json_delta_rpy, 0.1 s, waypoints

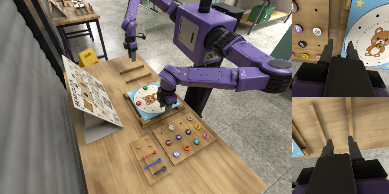R 459 -107 134, 0 0 -100, 17 -99 0, 40. L 410 344 88, 1 -1 -100, 13 -99 1, 37. Base. Camera 636 738 646, -21 -65 -73, -95 32 -2

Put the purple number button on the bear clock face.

{"right": {"position": {"x": 0.0, "y": -0.6, "z": 0.1}, "rotation": {"roll": 0.3, "pitch": 0.2, "yaw": 0.0}}, "left": {"position": {"x": -5.9, "y": 45.0, "z": -2.0}, "rotation": {"roll": 0.6, "pitch": 0.6, "yaw": 2.3}}, "base": {"forward": 0.4, "left": 0.0, "turn_left": 0.0}}
